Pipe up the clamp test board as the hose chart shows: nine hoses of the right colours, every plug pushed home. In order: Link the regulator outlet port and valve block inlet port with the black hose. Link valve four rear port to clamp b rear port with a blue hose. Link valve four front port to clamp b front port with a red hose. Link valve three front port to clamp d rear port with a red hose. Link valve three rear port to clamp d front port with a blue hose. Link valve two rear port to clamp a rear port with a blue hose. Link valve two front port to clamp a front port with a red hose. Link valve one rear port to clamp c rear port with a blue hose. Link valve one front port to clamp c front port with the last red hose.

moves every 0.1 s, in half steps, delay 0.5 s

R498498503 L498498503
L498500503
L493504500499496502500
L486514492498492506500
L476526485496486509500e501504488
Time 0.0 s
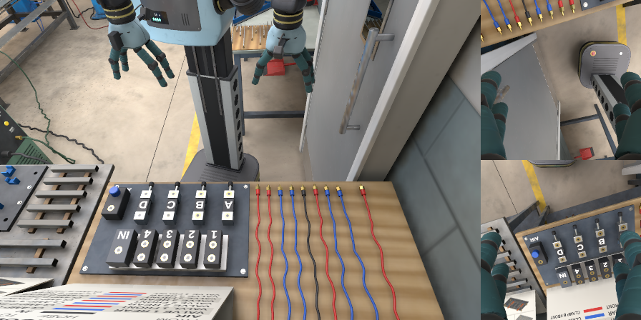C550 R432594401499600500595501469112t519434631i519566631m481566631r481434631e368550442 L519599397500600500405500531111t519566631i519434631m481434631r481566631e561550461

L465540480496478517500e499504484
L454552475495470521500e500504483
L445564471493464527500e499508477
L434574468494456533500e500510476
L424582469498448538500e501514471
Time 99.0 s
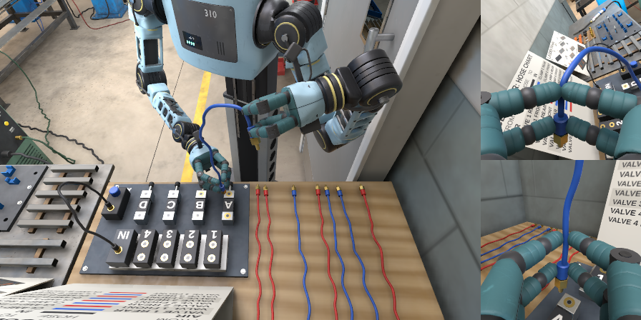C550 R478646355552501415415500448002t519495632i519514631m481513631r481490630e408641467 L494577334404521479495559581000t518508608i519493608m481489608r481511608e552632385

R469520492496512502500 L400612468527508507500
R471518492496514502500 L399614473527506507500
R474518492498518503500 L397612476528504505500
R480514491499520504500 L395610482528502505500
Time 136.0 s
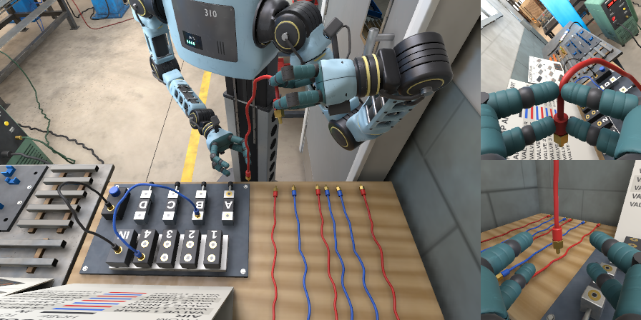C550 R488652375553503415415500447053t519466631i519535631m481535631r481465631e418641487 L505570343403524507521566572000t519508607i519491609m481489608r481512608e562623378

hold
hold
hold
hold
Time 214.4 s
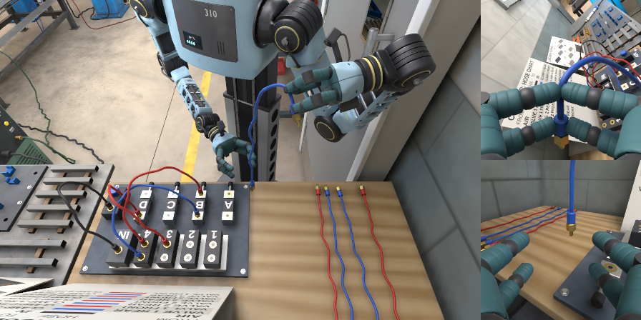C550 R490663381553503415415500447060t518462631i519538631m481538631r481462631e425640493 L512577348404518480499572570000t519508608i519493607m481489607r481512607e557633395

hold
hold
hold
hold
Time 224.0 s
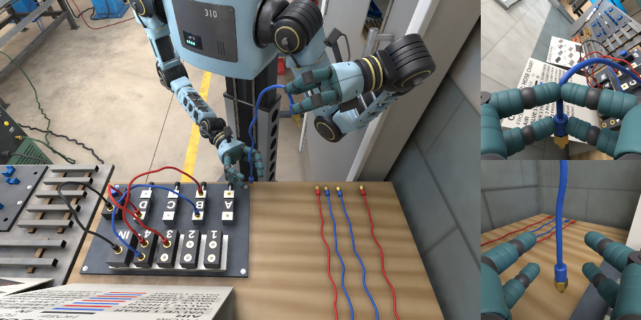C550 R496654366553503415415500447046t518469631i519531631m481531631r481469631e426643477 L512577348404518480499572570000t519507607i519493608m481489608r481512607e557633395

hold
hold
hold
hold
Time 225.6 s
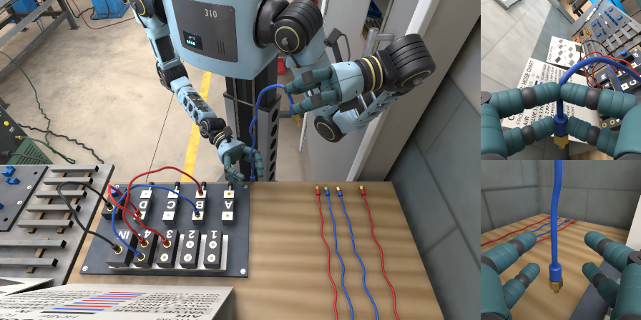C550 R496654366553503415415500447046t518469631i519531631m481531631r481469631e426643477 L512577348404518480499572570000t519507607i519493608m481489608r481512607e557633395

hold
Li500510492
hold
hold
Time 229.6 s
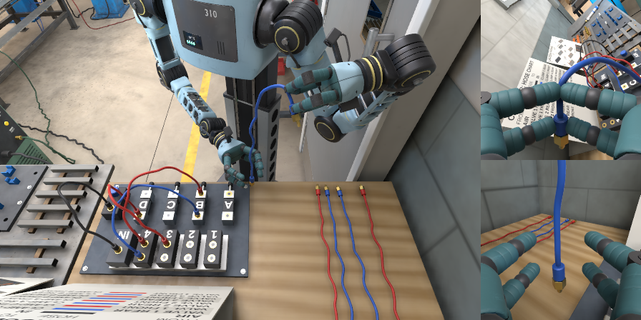C550 R496654366553503415415500447046t518469631i519531631m481531631r481469631e426643477 L512577348404518480499572570000t519506607i519493608m481489608r481512607e557633395

Rt500506500i500495500m500495500r500505500
Rt500506500i500495500m500495500r500505500
Rt500506500i500495500m500495500r500505500
Rt500506500i500495500m500495500r500505500
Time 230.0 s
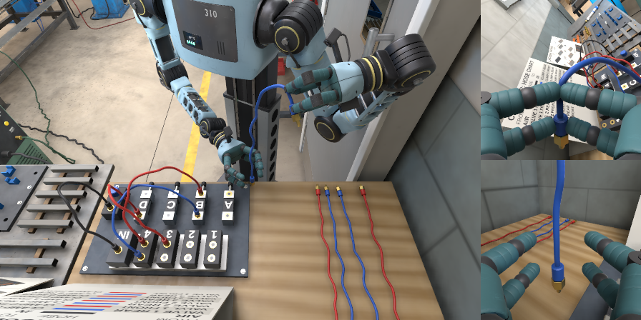C550 R496654366553503415415500447044t518470631i519530631m481530631r481470631e426643477 L512577348404518480499572570000t519507607i519493608m481489608r481512607e557633395

Rt500506500i500495500m500495500r500505500
Rt500506500i500495500m500495500r500505500
Rt500506500i500495500m500495500r500505500
Rt500506500i500495500m500495500r500505500
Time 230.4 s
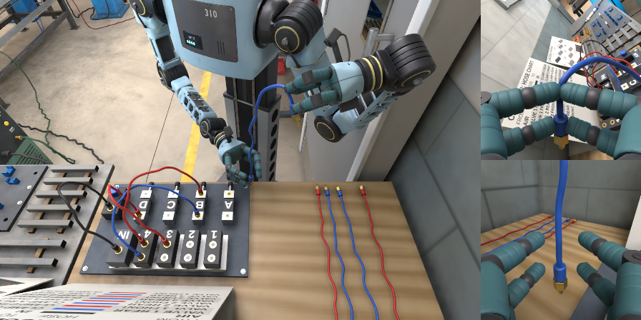C550 R497655366553503415415500447031t518477632i519525631m481525631r481475631e427643477 L512577348404518480499572570000t519506607i519493608m481489608r481512607e557633395

Rt500506500i500495500m500495500r500505500
Rt500506500i500495500m500495500r500505500
Rt500506500i500495500m500495500r500505500
Rt500507500i500495500m500500499r500501500
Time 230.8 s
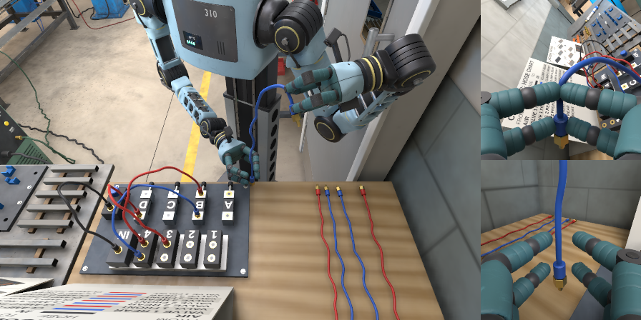C550 R497655366553503415415500447017t518485632i519518631m481519631r481481631e427643477 L512577348404518480499572570000t519506607i519493608m481489608r481512607e557633395

Rt500507499i500493499m500500499r500500499
Rt500504498i500497499m500497499r500503499
Rt500509495i500488495m500488496r500511496
Rt500514493i500481491m500481493r500518493
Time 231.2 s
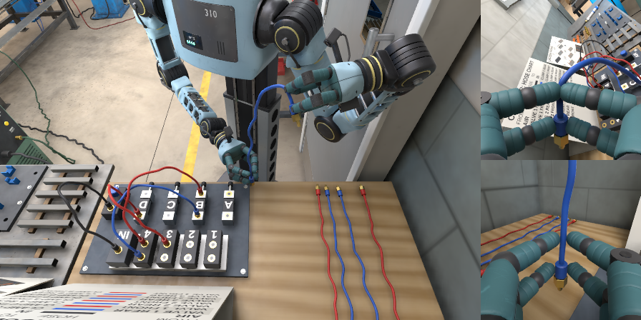C550 R497655366553503415415500447005t518492632i519513631m481514632r481486631e427643477 L512577348404518480499572570000t519506607i519493608m481489608r481512607e557633395

Rt500517491i500477489m500477490r500522490
Ri500477489
hold
hold
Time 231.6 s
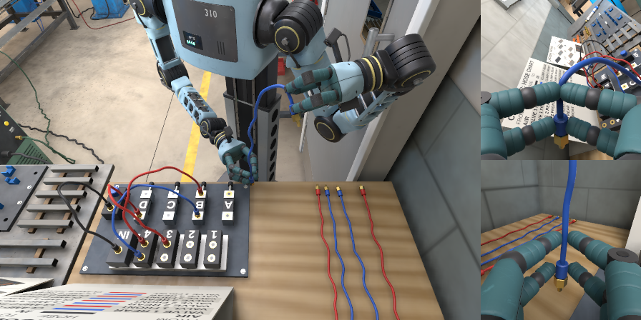C550 R497655366553503415415500447003t518494633i519514633m481515631r481487631e427643477 L512577348404518480499572570000t519506607i519493608m481489608r481512607e557633395

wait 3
R482500512500502500500 L484516491504504501500
R463500518498504499500 L471534479509510504500
R441502524497508500500 L454552468515514506500
R426502526497510500500 L443564460520516507500
R412502528497512500500 L431580452525518506500
R402502528497512500500 L423590446528518505500
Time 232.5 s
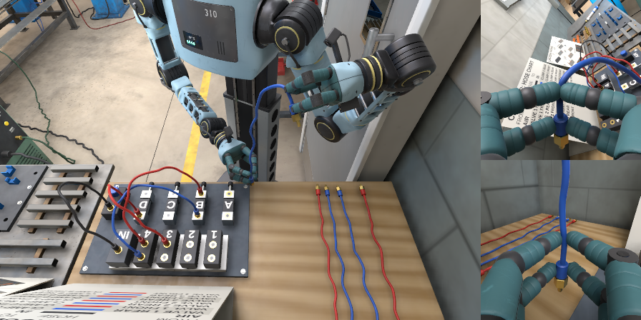C550 R497655367553503415415500447002t518494632i519512632m481513632r481489631e427643477 L512577348404518480499572570000t519506607i519493608m481489608r481512608e557633395

R394504525494514501500 L416596443531518505500
R391504523494514501500 L413598443531516505500
R388502516496516502500 L409600445530516502500
R388502514496516502500e483482542 L407600449530514502500
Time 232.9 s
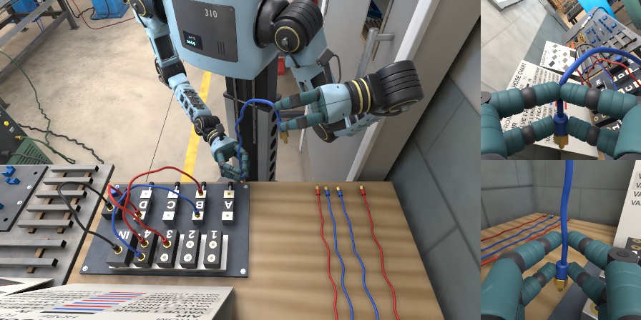C550 R489655370550503414413499450002t518494632i519512632m481513632r481489631e423642483 L506585343402516489502566575000t519506607i519493608m481489608r481512607e554635396

R387502508496516502500e486484534 L404600452532512500500
R387502504496516502500 L402600455532510500500
R390502496496516502500 L401598460532506500500
R389500490496516502500 L399598463532504500500
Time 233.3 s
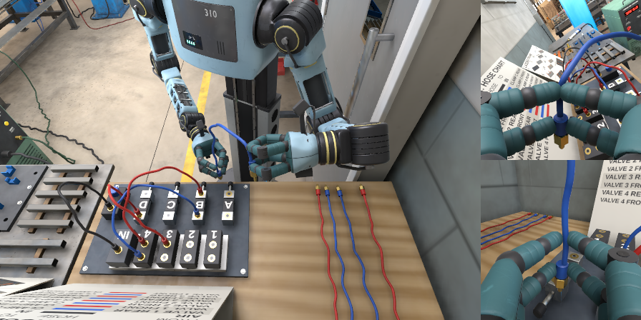C550 R471656374544502410410498456002t518494632i519512632m481513632r481489631e417639492 L493600333401513503509553585000t519506607i519493608m481489608r481512607e550636394

R393502485498516503500 L400596468530502499500
R396502481498516503500 L400594471527502500500
R407502479498514503500 L405588479526500498500
R419502477499512502500 L410580485523498499500
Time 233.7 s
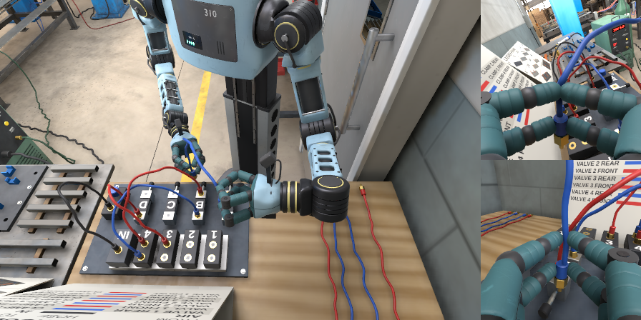C550 R452656375536501407407496464002t518495632i519512632m481513632r481489631e413637498 L477617324401509514516536592000t519506607i519493608m481489608r481512607e543637388

R435504478499510502500 L419572489518496498500
R448504480499508502500 L427564495516496499500
R462506485499506502500 L438554501511496498500
R472506488499506502500 L449546503
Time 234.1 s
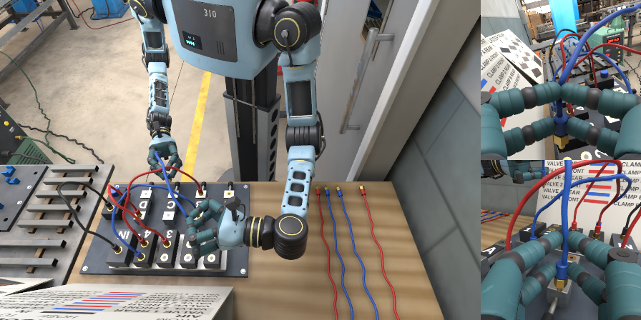C550 R435657373529500404404494471002t518495632i519512632m481513632r481489631e409635499 L462632318402506518519521596000t519506607i519493608m481489608r481512607e532636382

R485506494 L460536504504498498500
R492504497 L470528504
R497504500 L482516505
L493506503500498500500
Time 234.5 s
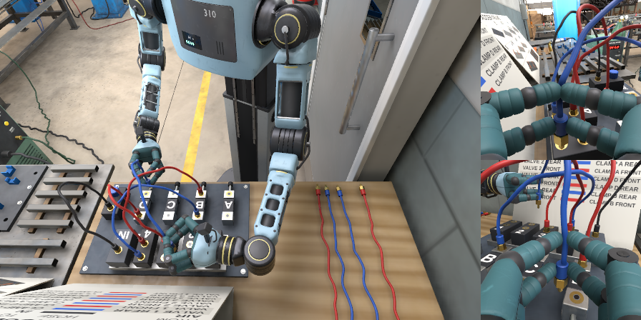C550 R421658369522500402403493478002t518495632i519512632m481513632r481489631e406636496 L445647315402502519519508598000t519507607i519493608m481489608r481512607e522634377

hold
hold
L500498503
hold
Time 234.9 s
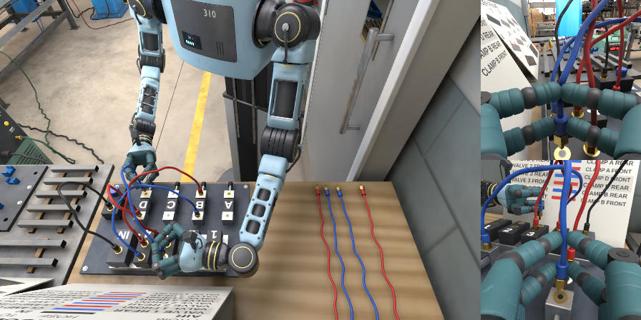C550 R417659367520499402402492480002t518495632i519513632m481513632r481489631e406636494 L437654315402502518518504598000t519507607i519493608m481489608r481512607e517633375

R502498501
hold
hold
R503502500
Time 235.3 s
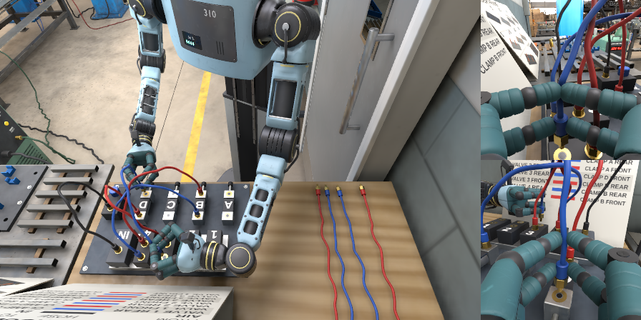C550 R417659367520499402402492481002t518495632i519513632m481513632r481489631e406636494 L436655316401502517517504598000t519507607i519493608m481489608r481512607e516633375

R503506500502500501500
R501508498
R500508500
R502508501
R500508503
R500508503
R500508503
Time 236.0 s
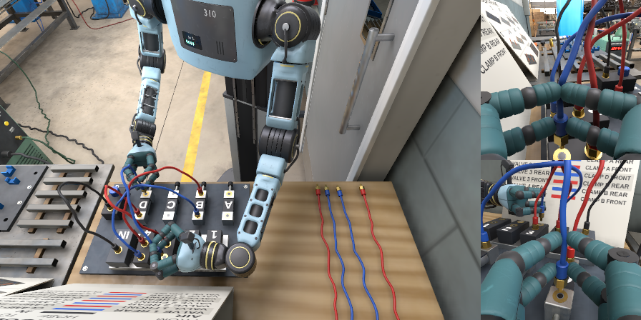C550 R417660367520500402402492481002t518495632i519513632m481513632r481489631e406637494 L436655316401502517517504598000t519507607i519493608m481489608r481512607e516633376

hold
hold
hold
L504502501t500494497i500508493m500510494r500490494
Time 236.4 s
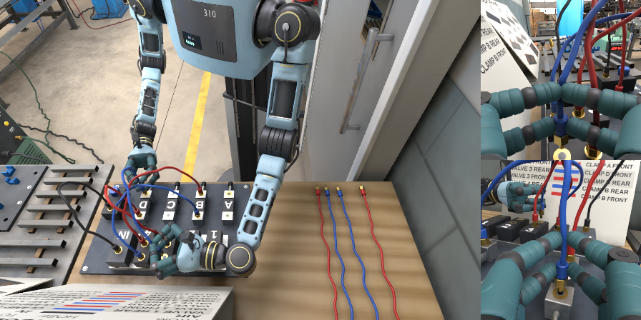C550 R417661366520500402402492480002t518495632i519513632m481513632r481489631e406637493 L436655316401502517517504598000t519507607i519493608m481489608r481512607e516633376

L507504500t500496498i500506495m500508496r500492496
L507506500i500505496m500506496r500494496
L504506501t500497499i500504497m500506497r500494497
L502506501m500505497r500495497
L502506501t500498499i500503497
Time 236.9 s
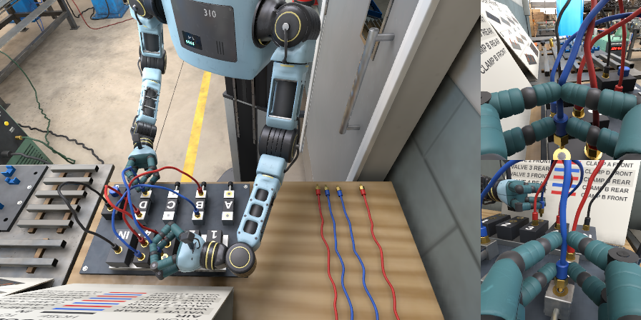C550 R417662367520500402402492480002t518495632i519513632m481513632r481489631e407637493 L436655316401502517517504598000t519507607i519493608m481489608r481512607e516633376

L500506503i500503498m500504498r500496498
L500508503
L500508503t500498499
L502508501
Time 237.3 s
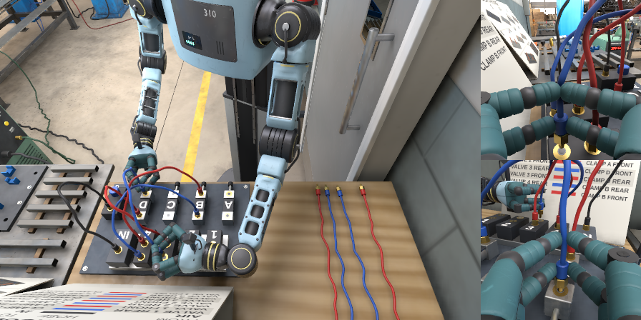C550 R417662367520500402402492480002t518495632i519513632m481513632r481489631e407637493 L437656315401502517517504598000t519507608i519492608m481488609r481512608e516632375

hold
Li500503498r500496498
hold
Lm500504498
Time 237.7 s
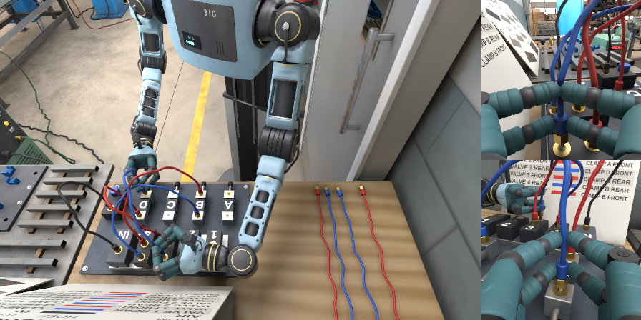C550 R417662367520500402402492480002t518495632i519513632m481513632r481489631e407637493 L437657315401502517517504598000t519506608i519492609m481488609r481512609e516632375

hold
hold
R502502501t501523486i500468481m500468481r500530482 L499502502t500495497i500508495m500509494r500491494
R502504501t501530479i500459469m500459470r500539471 L499504502t500491493i500514489m500515488r500485488
